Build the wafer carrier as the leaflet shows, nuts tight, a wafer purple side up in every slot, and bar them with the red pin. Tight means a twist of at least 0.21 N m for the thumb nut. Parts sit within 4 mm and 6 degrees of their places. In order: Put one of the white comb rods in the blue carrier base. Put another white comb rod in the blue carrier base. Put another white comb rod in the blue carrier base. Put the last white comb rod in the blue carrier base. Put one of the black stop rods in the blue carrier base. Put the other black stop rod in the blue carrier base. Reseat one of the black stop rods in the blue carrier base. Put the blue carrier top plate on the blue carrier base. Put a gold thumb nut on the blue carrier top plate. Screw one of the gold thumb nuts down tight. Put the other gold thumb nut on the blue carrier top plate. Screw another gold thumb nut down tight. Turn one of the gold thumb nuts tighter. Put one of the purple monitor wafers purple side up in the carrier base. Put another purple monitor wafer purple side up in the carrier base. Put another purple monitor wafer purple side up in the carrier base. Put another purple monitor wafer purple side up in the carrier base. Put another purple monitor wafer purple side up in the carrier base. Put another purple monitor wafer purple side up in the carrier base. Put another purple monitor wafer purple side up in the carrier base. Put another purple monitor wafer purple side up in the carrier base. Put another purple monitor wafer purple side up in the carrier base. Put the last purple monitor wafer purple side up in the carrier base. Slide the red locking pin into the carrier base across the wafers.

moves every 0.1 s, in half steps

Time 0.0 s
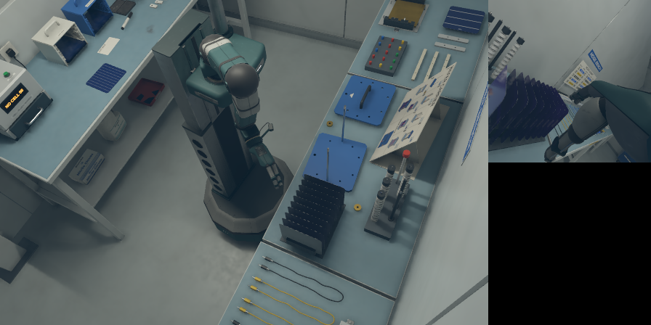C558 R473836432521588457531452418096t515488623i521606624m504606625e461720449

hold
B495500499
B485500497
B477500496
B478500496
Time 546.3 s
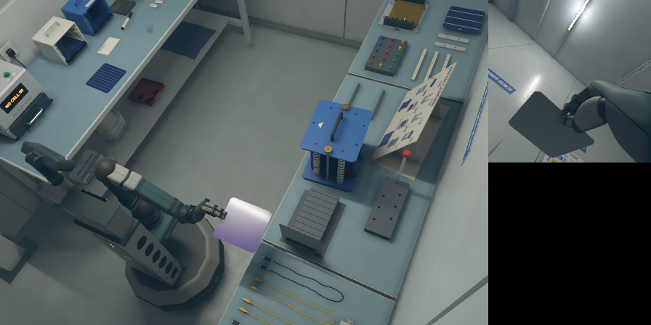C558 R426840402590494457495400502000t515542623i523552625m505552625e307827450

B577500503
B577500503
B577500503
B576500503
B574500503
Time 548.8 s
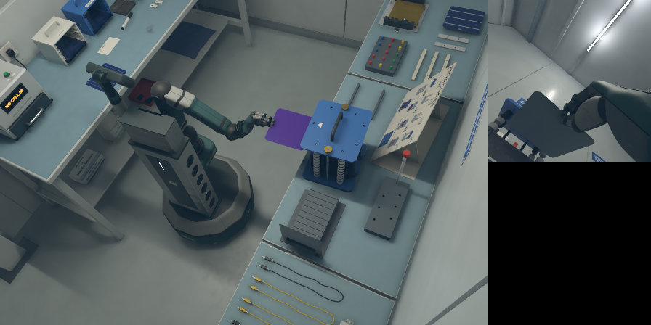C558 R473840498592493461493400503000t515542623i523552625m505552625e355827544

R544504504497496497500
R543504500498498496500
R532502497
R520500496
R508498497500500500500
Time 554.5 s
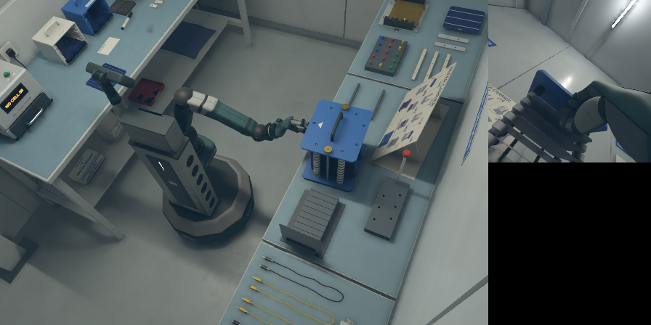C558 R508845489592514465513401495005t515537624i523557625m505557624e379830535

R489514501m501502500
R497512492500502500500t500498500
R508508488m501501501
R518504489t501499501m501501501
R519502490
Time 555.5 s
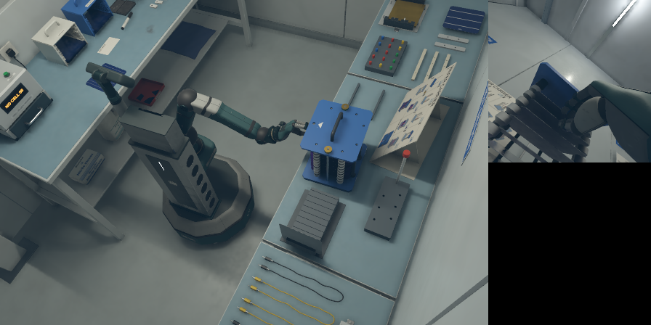C558 R512847486592514464513401495010t515535625i523559625m506559625e384832532

hold
hold
R497500500
R496500502
R496498502
hold
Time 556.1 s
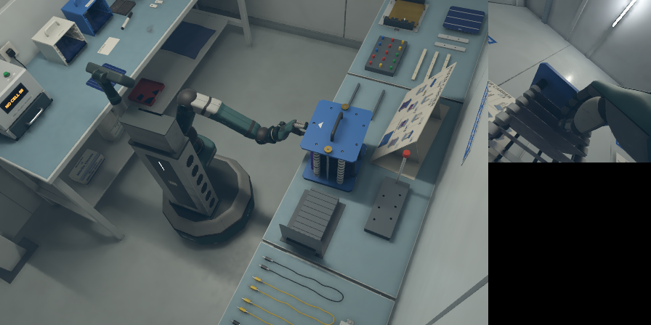C558 R512847486592514464513401495010t515535625i523559625m506559625e384832533

hold
hold
R486500507
R472500513
R464500522499500501500
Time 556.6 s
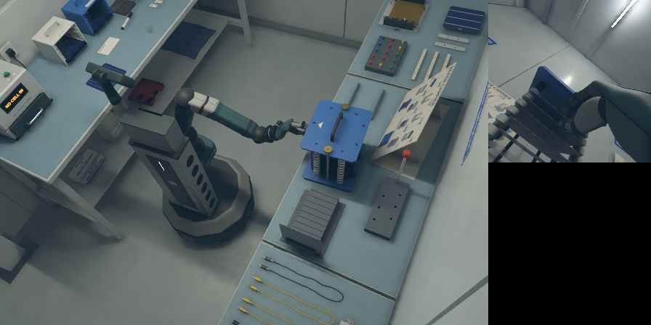C558 R508847488592514464513401495010t515535625i523559625m506559625e381831534

R471504530495500506500
R492510552484500512500
R519516573474500520500
R538522593465500525500
R543522602459498528500
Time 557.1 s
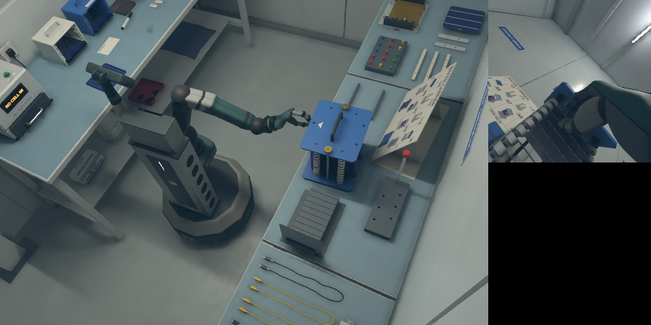C558 R510851504589520460528405515010t515535625i523559625m506559625e377829538

R548526609455498527500
R548526609452496527500
R549528610452494524500
R548528612450494523500
R548528612449492522500
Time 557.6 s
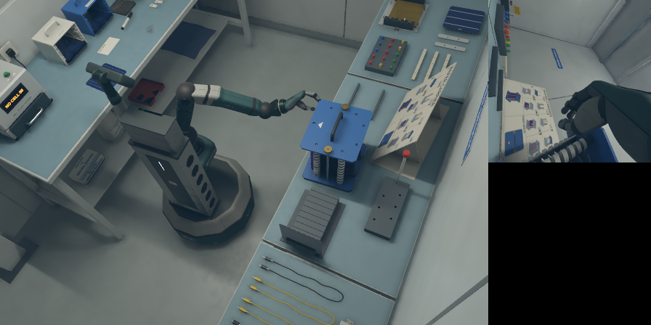C558 R522858528586521454545425549010t515535625i523559625m506559625e382830541

R546528611449492519500
R546528611447490517500
R546530611446490516500
R545530612446488513500
R544530611445488510500
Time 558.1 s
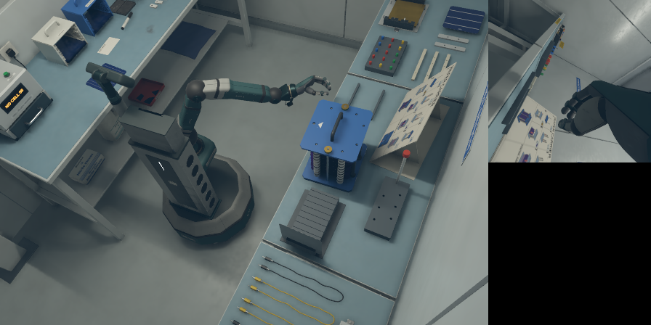C558 R535865557588511453548469582010t515535625i523559625m506559625e392834546

R545530606447486509500
R541528598451488507500
R532520576463490505500
R520512550477492501500
R509506526
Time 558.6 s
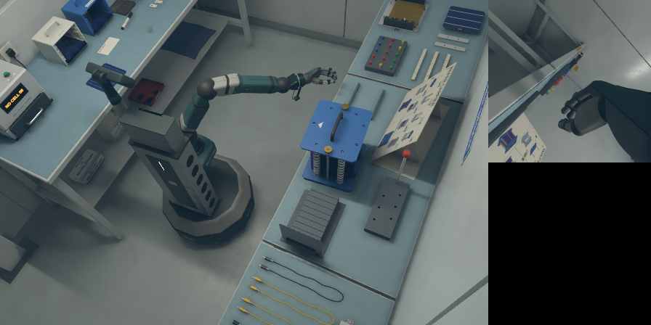C558 R543870575591500458542499591010t515535625i523559625m506559625e401840552

R504504511497498500500
hold
hold
hold
B497500500
B492500500
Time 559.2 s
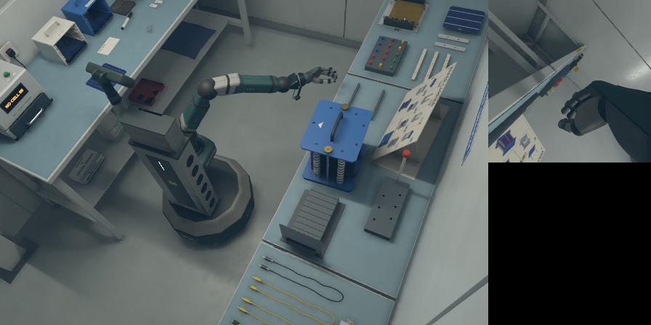C558 R544871576591500459541500591010t515535625i523559625m506559625e402840553

B485500500
R500498500 B479500500
B473500500
B467500500
B461500499
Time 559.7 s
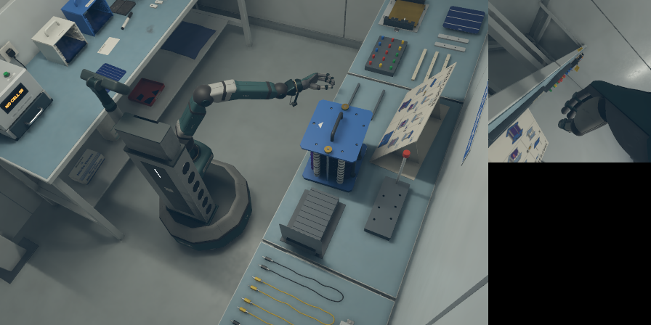C558 R539870566591500459541500591010t515535625i523559625m506559625e397840542

B455500499
B450500500
B446500500
B442500500
B438500499
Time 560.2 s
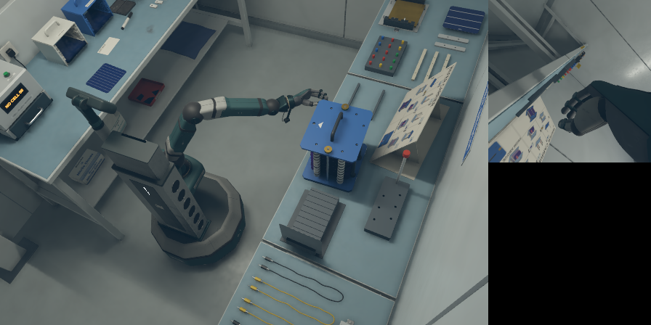C558 R528870541591500459541500591010t515535625i523559625m506559625e387840518

B433500499
B430500499
B428500500
B426500500
B425500500
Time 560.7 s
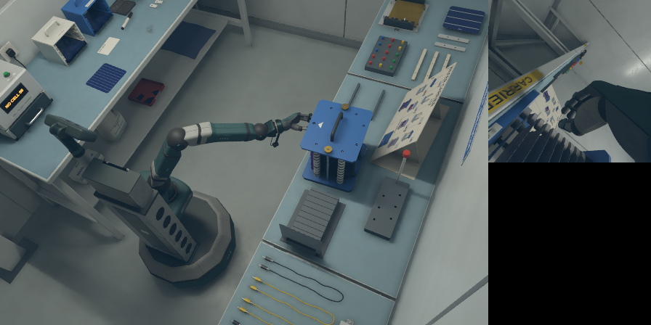C558 R514870508591500459541500591010t515535625i523559625m506559625e372840485

B423500499
B423500499
B422500500
B422500500
B424500500
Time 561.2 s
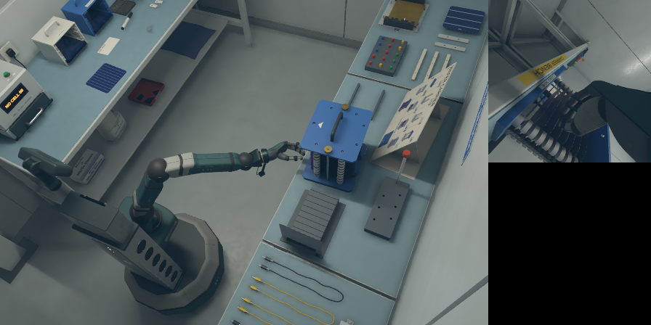C558 R497870471591500459541500591010t515535625i523559625m506559625e355840448

B425500499
B427500499
B430500499
B433500500
B436500500
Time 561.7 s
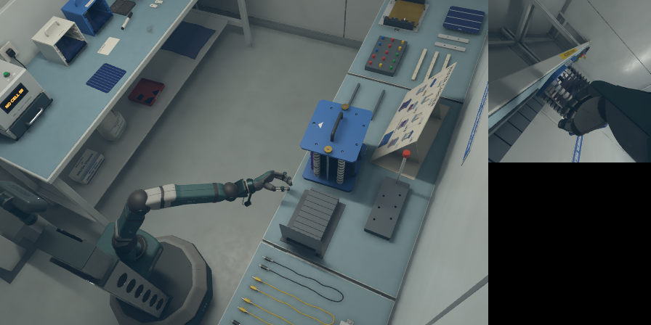C558 R482870437591500458542500591010t515535625i523559625m506559625e340840414

B440500500
B445500500
B449500500
B454500499
B459500499
